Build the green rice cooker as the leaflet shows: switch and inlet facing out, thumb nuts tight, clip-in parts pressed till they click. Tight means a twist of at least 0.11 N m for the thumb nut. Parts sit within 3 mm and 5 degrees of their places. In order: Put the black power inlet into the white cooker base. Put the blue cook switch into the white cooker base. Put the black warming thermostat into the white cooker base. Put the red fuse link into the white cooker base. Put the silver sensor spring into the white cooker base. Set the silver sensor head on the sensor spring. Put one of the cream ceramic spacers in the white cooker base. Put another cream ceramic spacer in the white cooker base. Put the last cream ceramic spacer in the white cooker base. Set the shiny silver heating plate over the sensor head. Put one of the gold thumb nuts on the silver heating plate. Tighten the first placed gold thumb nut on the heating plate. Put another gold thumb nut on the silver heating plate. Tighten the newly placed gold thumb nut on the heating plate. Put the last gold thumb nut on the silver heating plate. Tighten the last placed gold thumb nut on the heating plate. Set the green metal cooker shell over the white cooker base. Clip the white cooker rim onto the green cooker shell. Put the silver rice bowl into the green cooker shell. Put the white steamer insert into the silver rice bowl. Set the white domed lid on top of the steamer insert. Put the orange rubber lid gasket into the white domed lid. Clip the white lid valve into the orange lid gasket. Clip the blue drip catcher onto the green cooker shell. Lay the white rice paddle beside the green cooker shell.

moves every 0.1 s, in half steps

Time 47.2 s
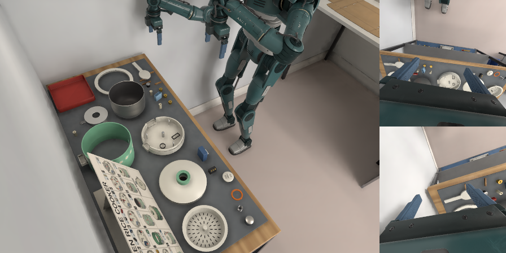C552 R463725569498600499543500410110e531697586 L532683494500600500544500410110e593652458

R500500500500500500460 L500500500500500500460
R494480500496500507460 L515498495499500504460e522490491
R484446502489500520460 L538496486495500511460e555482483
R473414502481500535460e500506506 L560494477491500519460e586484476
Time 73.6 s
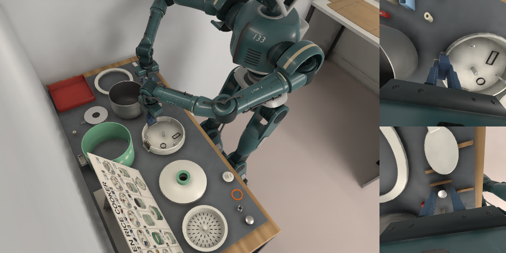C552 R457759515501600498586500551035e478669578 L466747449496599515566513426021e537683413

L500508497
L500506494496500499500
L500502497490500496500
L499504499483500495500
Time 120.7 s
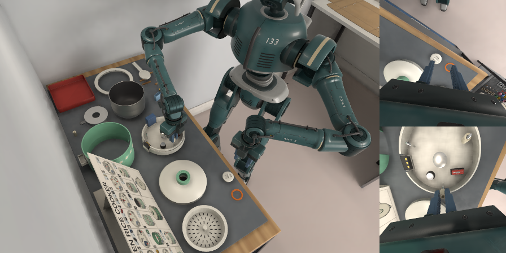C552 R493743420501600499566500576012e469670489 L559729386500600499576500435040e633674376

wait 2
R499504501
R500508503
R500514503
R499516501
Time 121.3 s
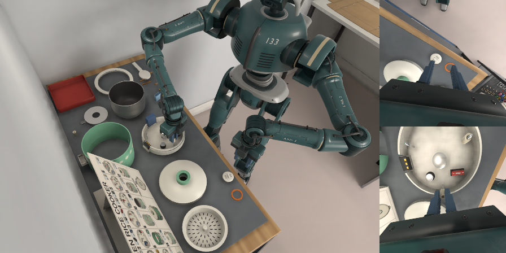C552 R493745420501600499566500576012e469671489 L559729386500600499576500435040e633674376

R499512501
hold
hold
hold
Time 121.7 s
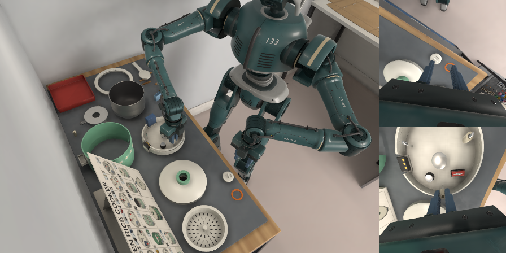C552 R493746420501600499565500576012e469672489 L559729386500600499576500435040e633674376

R499514501
R500528500
R500538500
R500536500
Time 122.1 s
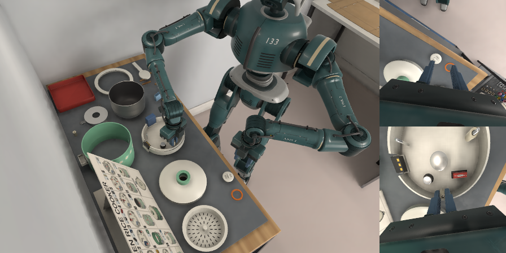C552 R493752421501600499566500576012e469674489 L559729386500600499576500435040e633674376

R500528500
R499518501
R499510501
hold
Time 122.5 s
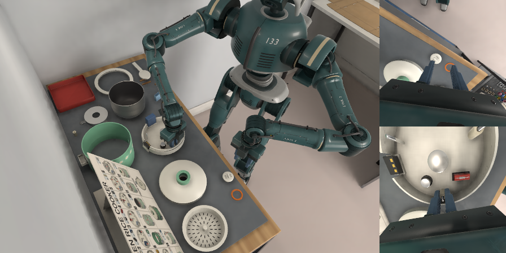C552 R493755421502600499565500576012e470677489 L559729386500600499576500435040e633674376

hold
R500500500500500500514
R500500500500500500508
R500500500
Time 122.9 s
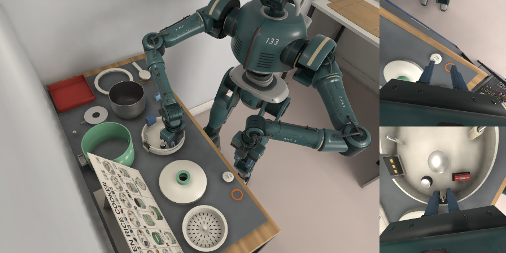C552 R493755421501600499566500576020e470677489 L559729386500600499576500435040e633674376

hold
R500496500
R501478499
R499454501500504500500
R494442519500514500500
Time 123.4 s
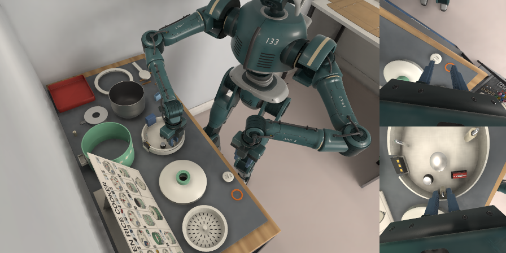C552 R492749421501600498567500574020e469675489 L559729386500600499576500435040e633674376

R487440540500528500500e473462541
R477444566500546500500
R470450582500560500500
R468456593500568500500
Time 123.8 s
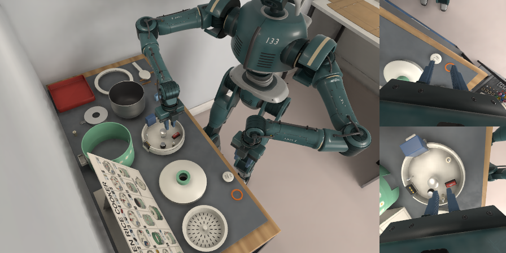C552 R488738435500600497589501546020e463668502 L559729386500600499576500435040e633674376

R469456594501568499500
R472460586501560499500
R477468566501548499500
R486482539503528500500
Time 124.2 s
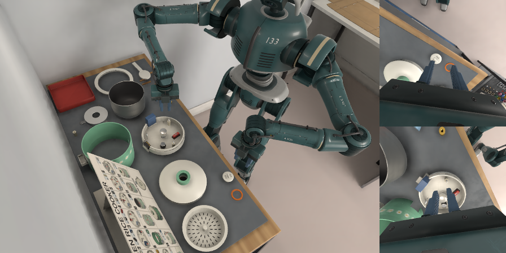C552 R482730451500600497600500509020e459664521 L559729386500600499576500435040e633674376

R495494514
hold
R500500500500500500500
R500500500
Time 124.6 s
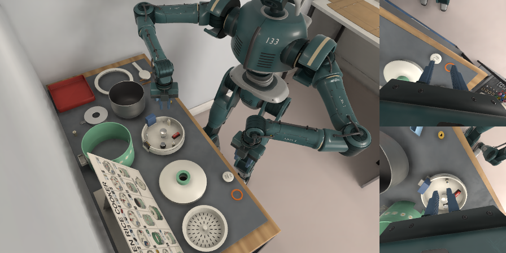C552 R482730452500600498600500507020e459664523 L559729386500600499576500435040e633674376

hold
B500500507
B500500519
B501500533
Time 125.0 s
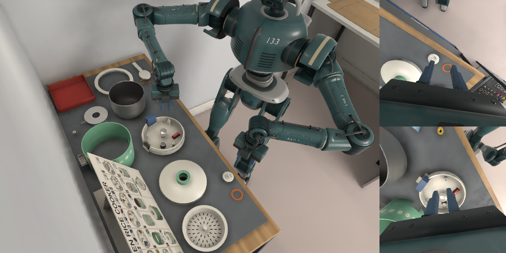C552 R484730448500600498599500510020e458664520 L563729385500600499578499438040e636674377

B502500546
B502500557
B502499567
B501499573
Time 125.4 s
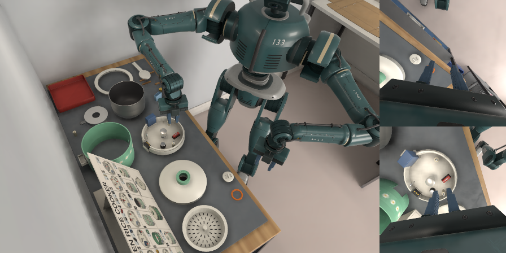C552 R493730431500600498596500527020e456664499 L582729382500600499588500452040e654674386

B502500577
B502500578
B502500577
B502500573
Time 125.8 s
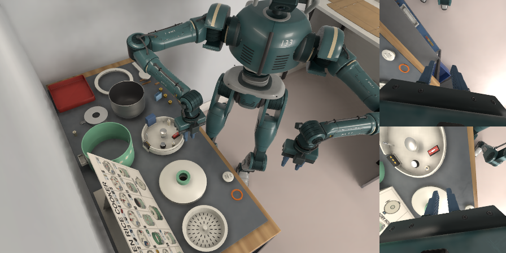C552 R511730411501600498588500548020e459664469 L608729383500600500596500473040e677674403

B502500566
B501499557
B501499546
B501500534
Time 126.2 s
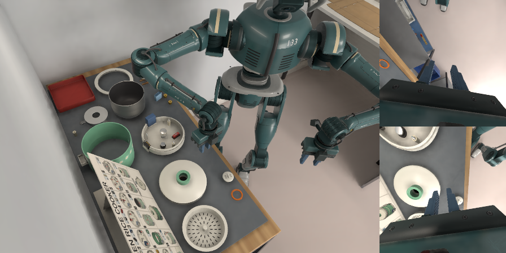C552 R525730400501600498579500561020e465664447 L625729387500600500599500488040e692674420

B501500520
hold
hold
hold
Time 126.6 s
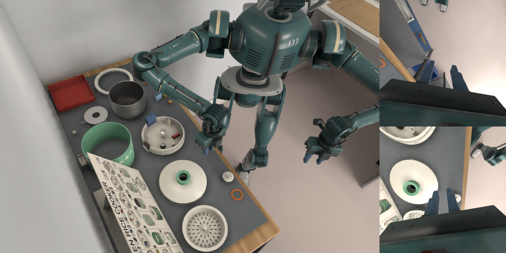C552 R527730398501600498578500563020e467664442 L627729388500600500600500490040e694674423

hold
hold
hold
B497501504
B496501507
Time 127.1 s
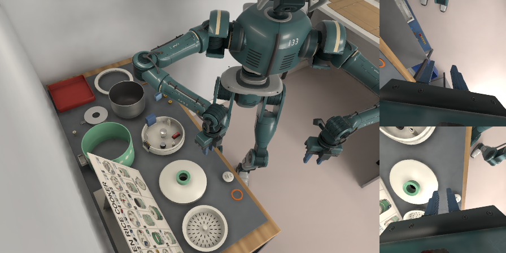C552 R527730398501600498578500563020e467664442 L628729388501600500600499491040e694674424

hold
hold
hold
hold
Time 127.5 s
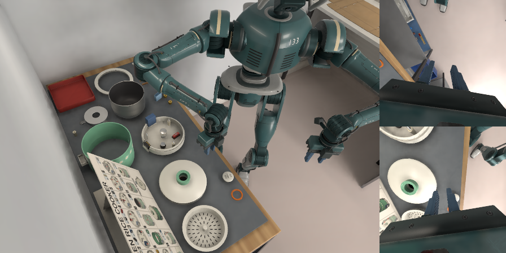C552 R528730398501600498577500564020e468664442 L629729389500600500600500492040e695674425

hold
hold
B498498502
B496495504
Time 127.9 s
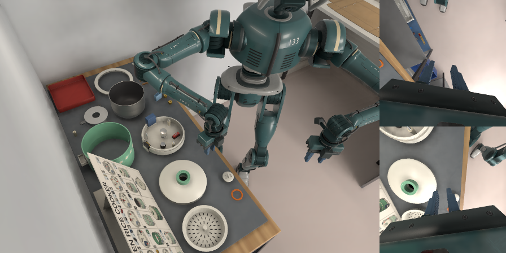C552 R528730398501600498577500564020e468664442 L629729389500600500600500492040e695674426

B496495504
hold
hold
hold
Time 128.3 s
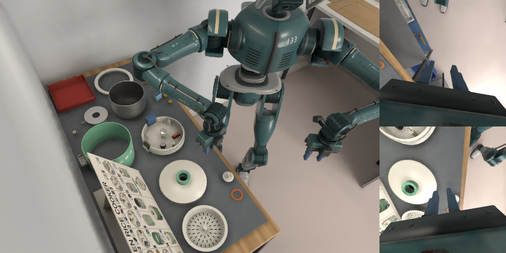C552 R528730399501600498576500565020e467664442 L629729391500600500600500492040e694674427

R472500507499510501508
R440498515497522503500
R409498521497532506500
R395496525496538507500
